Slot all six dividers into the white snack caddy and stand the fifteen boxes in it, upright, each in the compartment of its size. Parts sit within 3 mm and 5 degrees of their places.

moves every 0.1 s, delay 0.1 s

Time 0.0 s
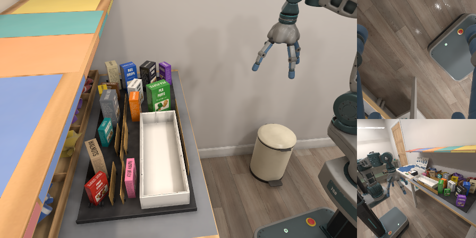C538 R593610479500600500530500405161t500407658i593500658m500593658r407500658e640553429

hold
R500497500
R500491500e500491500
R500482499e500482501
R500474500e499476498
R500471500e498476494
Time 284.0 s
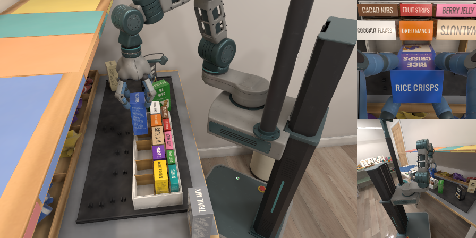C538 R462618432500600500439500421072t500455656i546500657m500545657r454500657e518537476

R505512502
R503513501
R501515501
R500518500
R500523500e495507498
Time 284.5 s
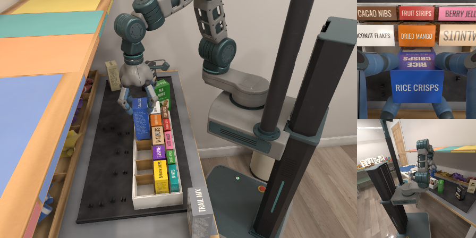C538 R464626433500600500439500421072t500455656i546500657m500545657r454500657e517538475

R500526500
R500524501
R500518500
R500510500
hold
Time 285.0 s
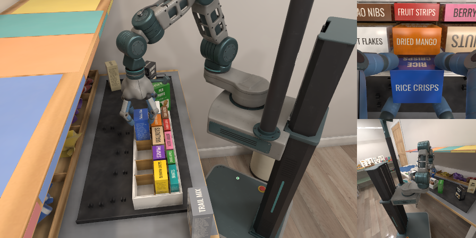C538 R464637433501600500439500421072t500455656i545500657m500545657r454500657e514541474

R500500500
R500500500
hold
Rt500509498i484499496m499485496r516499496
Rt500503499i495500499m500495499r506500499
R500499500t500499500i501500500m500501500r499500500
Rt500497500i503500500m500503500r497500500
Rt500495500i505500500m500505500r495500500
R500499500t500492500i508500500m500508500r493500500
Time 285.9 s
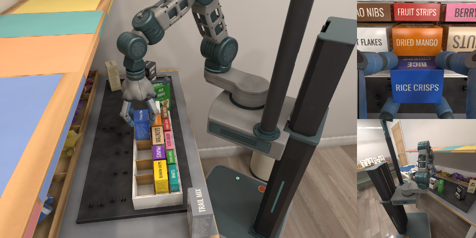C538 R464637433500600500439500421076t500453657i548500657m500548657r452500657e514541474

Rt500493501i508500500m500508500
Rt500496501i505500500m500505500
Ri501500500m500501500
R500495500t500498500i501500500m500501500r498500500
R500485500
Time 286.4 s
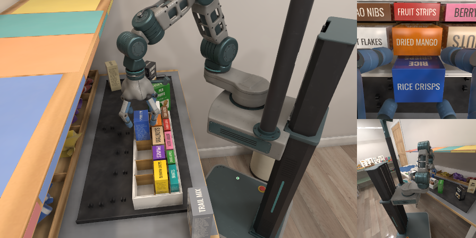C538 R464637433500600500439500421092t500445657i556500657m500556657r445500657e515540474

R502478497500501500500
R505476491
R511480480
R518487467500500500500
R523494457
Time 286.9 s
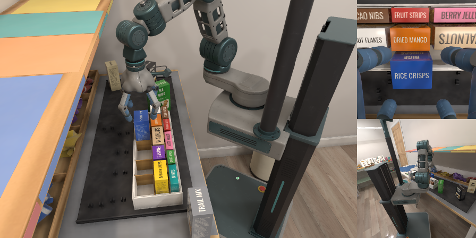C538 R466627429500600500438500422094t500443657i556500657m500556657r444500657e517539474

R526499453
R527502452500499499500
R527503452499498499500
R527503451499498500500
R527504451499498500500
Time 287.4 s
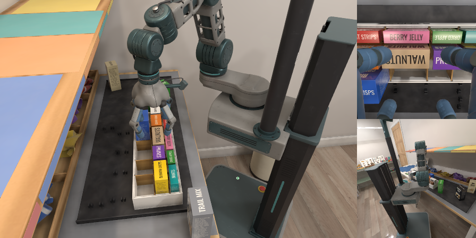C538 R480626403501600500439500421094t500443657i556500657m500556657r444500657e517540459

R528504452499498500500
R528504452499498500500
R528504452499498500500
R528505452
R527505452
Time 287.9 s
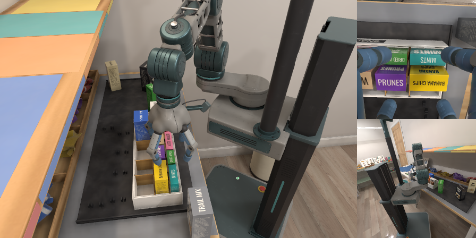C538 R493628380500600499441500419094t500443657i556500657m500556657r444500657e517542445

R527505453500500500500
R527506454500501500500e505516460
R525508455500503500500
R521508462500503500500
R515507472500503501500
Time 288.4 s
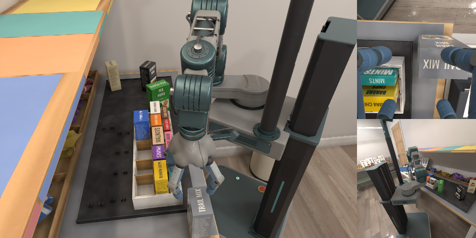C538 R508632353501600500439501421094t500443657i556500657m500556657r444500657e520551421

R509505484
R504502494
hold
hold
R499507500
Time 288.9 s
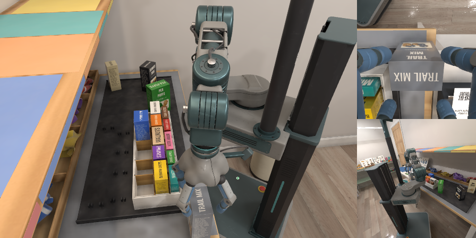C538 R511634347500600501438500422094t500443657i556500657m500556657r444500657e521552417

R499515500
R499518501
R500514501499500500500
R501508501
hold
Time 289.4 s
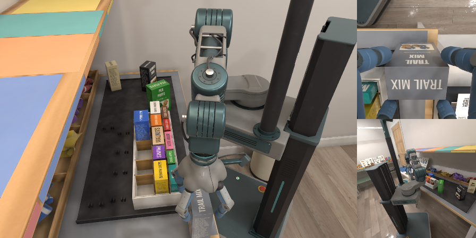C538 R511640347500600500438500422094t500443657i556500657m500556657r444500657e520554416

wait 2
Rt500505500i495500500m500495500r505500500
hold
Rt500505500r505500500
R500500500t500505500i495500500m500495500r505500500
Rt500505500i495500500m500495500r505500500
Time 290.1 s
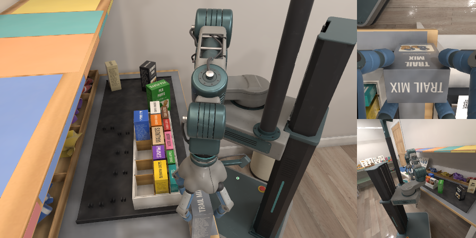C538 R511641347500600500438500422084t500449657i551500657m500551657r449500657e520554416

Rt500505500i495500500r505500500
Rt500505500i495500500m500495500r505500500
Rt500502500
Rt500507499i488500498m500488498r513500498
Rt500513497i480500495m500480495r521500495
Rt500515496i478500494m500478494r523500494
hold
hold
Rr521500494
Rt500512497
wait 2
R499491501499502499500
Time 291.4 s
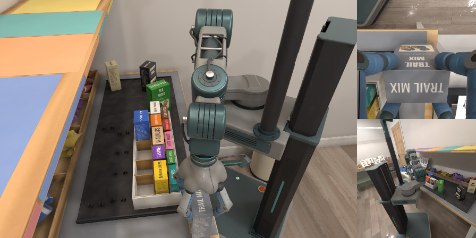C538 R511641347500600500438500422072t500455657i546500657m500546657r454500657e521554416

R499481503498506497500
R495468513497515494500
R492460525497522491500
R488455538498525490500
R485456547500524491500
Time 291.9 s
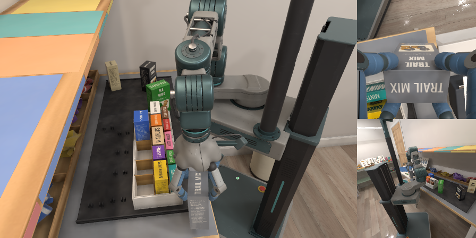C538 R509625356509599494419504442072t500455657i546500657m500546657r454500657e516546429

R483459552502520493500
R481463555502516495500
R478469557502513496500
R475474559502510498500
R472479560502508499500
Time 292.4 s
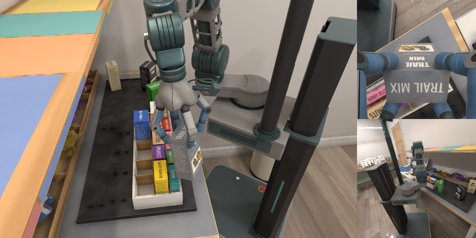C538 R498606384514599492406511467072t500455657i546500657m500546657r454500657e515537453

R470482560502506500500
R468486560501504500500
R467488559499503501500
R467490560498501502500
R467492561498499503500
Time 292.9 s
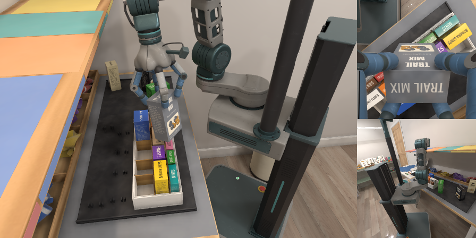C538 R482599414512599489404509474072t500455657i546500657m500546657r454500657e517535471

R467494561497497503500e499501531
R468496560497494504500e498503530
R469499561497491505500
R470502560497487506500
R473507556497483507500
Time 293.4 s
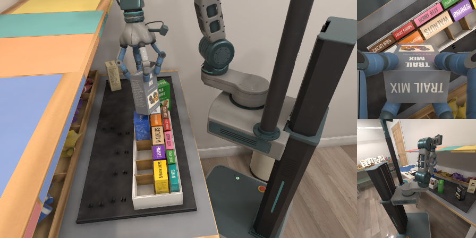C538 R467597443507599484407501463072t500455657i545500657m500546657r454500657e518536483

R476513551497480508500
R483519537497479507500e503515528
R490524521498479506500e503518519
R496527503501481505500e505519506
R501527491504484504500e507520496
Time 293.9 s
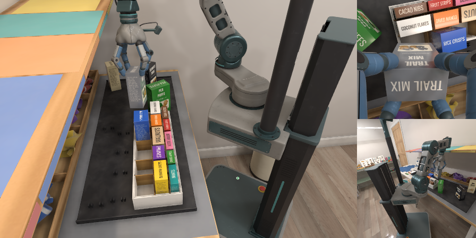C538 R457607463502598481427489433071t500455657i545500657m500545657r455500657e518542498

R504523484507489503500
R505517483509494502500
R504510485509497502500
R504506487508499501500
R503504490506499501500
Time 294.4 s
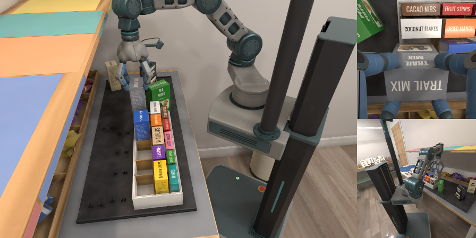C538 R459617456501600495438497421071t500455657i545500657m500545657r455500657e522554490

R503503492505499502500
R502501495503500501500
R502500497
hold
hold
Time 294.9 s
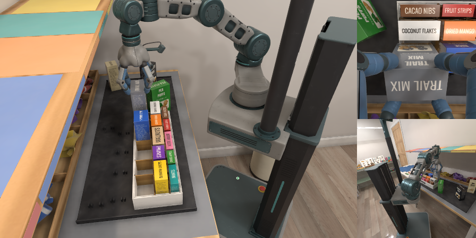C538 R460618454500600500439500421071t500455657i545500657m500545657r455500657e523561486

hold
hold
R502504498498500500500
R505508496496501499500
R505511497
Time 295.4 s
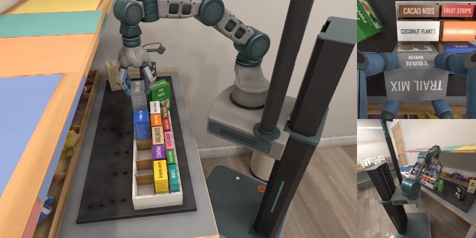C538 R460619453501600498438499421071t500455657i545500657m500545657r455500657e523560486

R503513499
R501517500
R500520500
R500524500
R500525500
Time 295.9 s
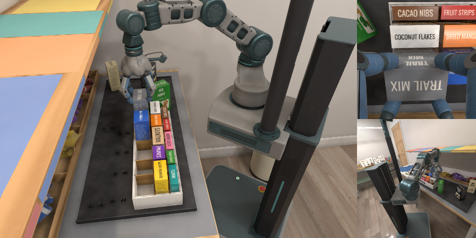C538 R461628453501600497438498422071t500455657i545500657m500545657r455500657e525561486

R500520500
R500514500
hold
hold
R500500500
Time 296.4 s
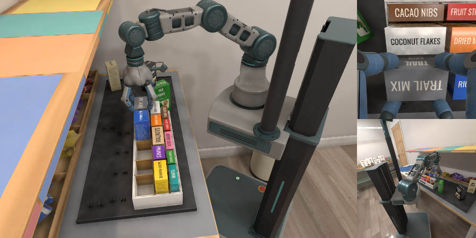C538 R461636453501600497438498422071t500455657i545500657m500545657r455500657e526565484

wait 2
Rt500506499i490500498m500490498r510500498
Rt500500499i501500500m500500501r500500501
Rt500498500i502500500m500502500r498500500
Rt500496500i504500500m500504500r496500500
Rt500491500i509500500m500509499r491500499
Rt500490501i510500500m500510500r490500500
hold
Rt500498500i503500500m500503500r497500500
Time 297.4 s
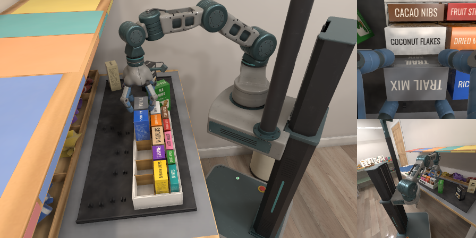C538 R461636453501600496438498422089t500446657i553500657m500553657r446500657e526565484

R500495500t500501500
R500486501i499500500m500499500r501500500
R500480501
R500482501
R500488501
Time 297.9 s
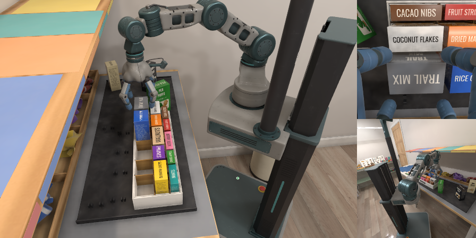C538 R461630453501600496438498422093t500444657i556500657m500556657r444500657e526562485

R500494500
R500498500
hold
hold
Re501494501
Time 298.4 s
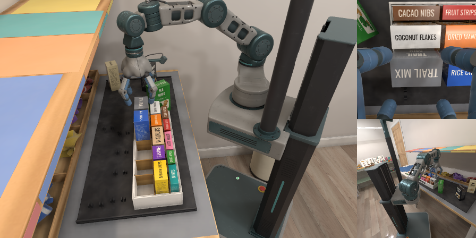C538 R461628453501600497438498422093t500444657i556500657m500556657r444500657e525562486

Re499484502
Re497477503
Re496477503
Re496478503
Re496478503
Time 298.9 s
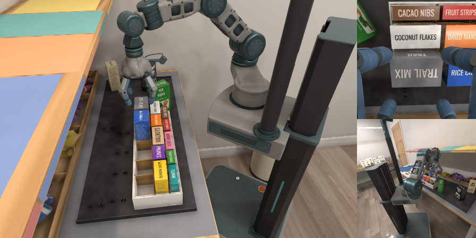C538 R461628453501600496438498422093t500444657i556500657m500556657r444500657e525554487

Re494478502
R500500500500500500500e493479501
Re494482500
R500499500e495486499
Re497486497
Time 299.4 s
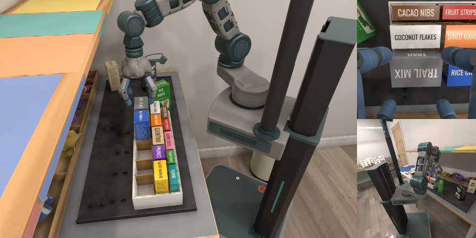C538 R461628453501600496438498422093t500444657i556500657m500556657r444500657e522542488

Re497487496
Re497489494
Re499490493
Re500491491
Re501493490
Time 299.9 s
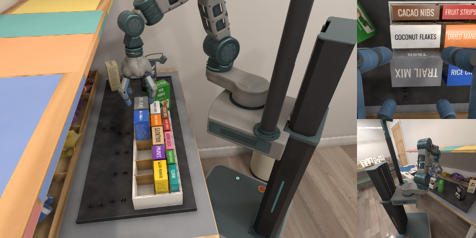C538 R461628453501600496438497422093t500444657i556500657m500556657r444500657e521536485

hold
hold
hold
hold
hold
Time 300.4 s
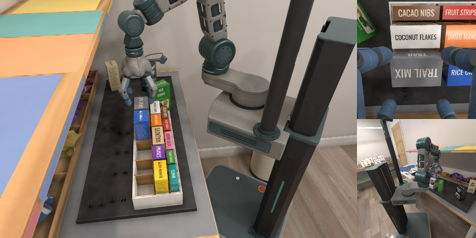C538 R461628453501600496438498422093t500444657i556500657m500556657r444500657e521535483

R496500510500498500500t500501500i498500500m500498500r502500500
R491500522499496500500t500505500i492500500m500492500r508500500
R485500535499493501500t500503500i497500500m500497500r503500500
R481501544498491502500t500506499i492500499m500491499r509500499
R479506548498491502500t500499500i501500500m500501500r499500500
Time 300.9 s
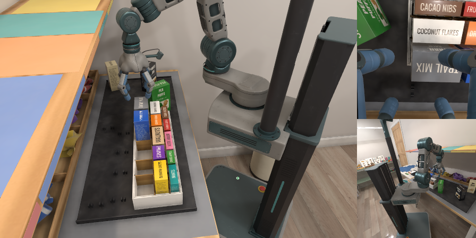C538 R457628463501600495444496417085t500448657i552500657m500552657r448500658e520535486

R478512548498493502500t500499500r498500500
R478519546499494503500
R478522544499495504500
R477524542499496504500
R475524541499496503500
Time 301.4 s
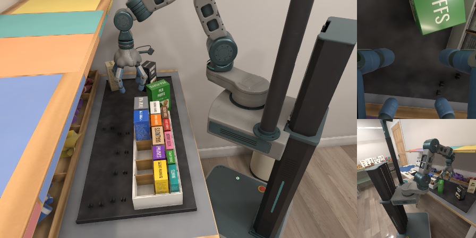C538 R444638490497600491456491411086t500447657i552500657m500552657r447500657e510541497

R473524540500496502500
R472523540500496501500
R472521538500496501500
R473518534500497501500
R478514526501498501500
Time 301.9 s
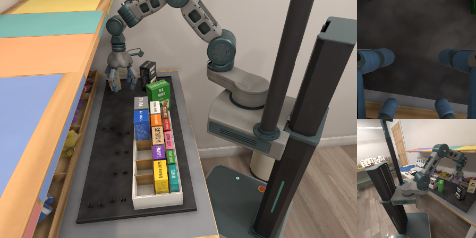C538 R430649510497599490463489408086t500447657i552500657m500552657r447500657e496552506

R484509517
R491504508501499500500
hold
hold
hold
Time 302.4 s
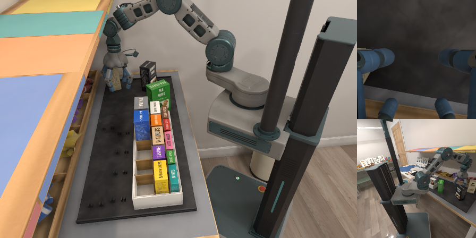C538 R426651515497600490464490407086t500447657i552500657m500552657r447500657e492556508

hold
R496500509
R491500519
R488501526
R487500528
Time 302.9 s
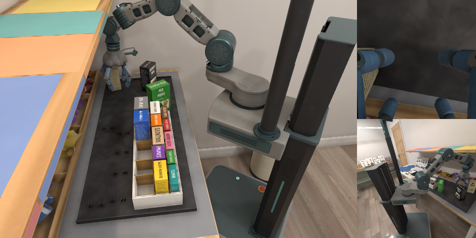C538 R423651520497600491464490407086t500447657i552500657m500552657r447500657e490558509

R487500529
R487500530501501501500
R486500530
R486500528
R489501525
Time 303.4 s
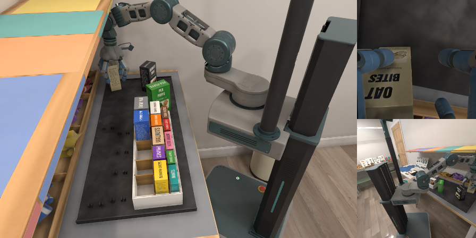C538 R416651536497600491463490407086t500447657i552500657m500552657r447500657e484571517

R492501519
R496500510
hold
hold
hold
Rt500505500i495500500m500495500r505500500
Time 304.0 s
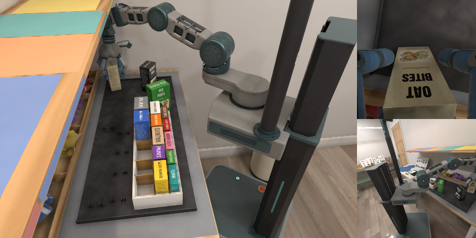C538 R414652541496600491463491407086t500447657i552500657m500552657r447500657e481576520

hold
Rt500505500r505500500
Rt500505500i495500500m500495500r505500500
Rt500505500i495500500m500495500r505500500
Rt500499500r501500500
Rt500503499m500496499r505500499
Rt500508498i488500497m500487497r513500497
Rt500515496i480500494m500480494r522500494
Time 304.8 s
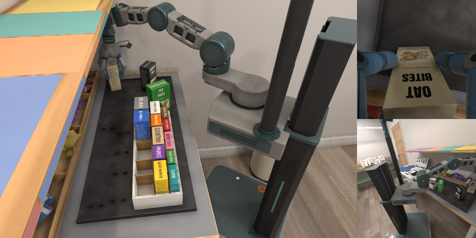C538 R414652541496600491463491407071t500455657i545500657m500545657r454500657e481576520

Rt500515496i478500493m500478493r523500493
Ri479500494m500478494r522500494
R500499500m500479494
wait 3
R501496500499499501500
R503492498
R508489494498499503500
R514489487497499505500
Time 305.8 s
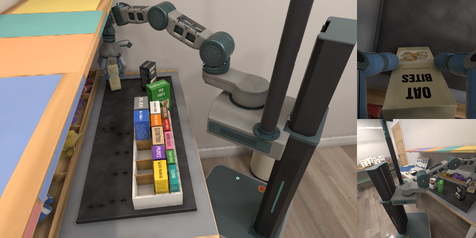C538 R414650541495599491464490407071t500455657i544500657m500545657r455500657e482575520

R521491478496499504500
R526494468497498501500
R528496461
R530498459500499498500
R532500460501500497500
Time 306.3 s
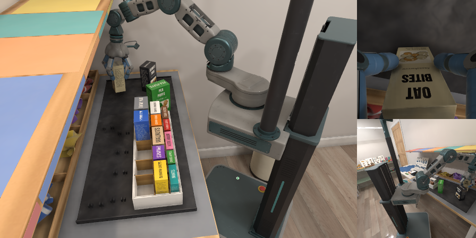C538 R426647526491599486467484407071t500455657i544500657m500545657r455500657e496554514

R533502462502500496500
R534503466502500496500
R534505472502501496500
R529506482502502497500
R522506489
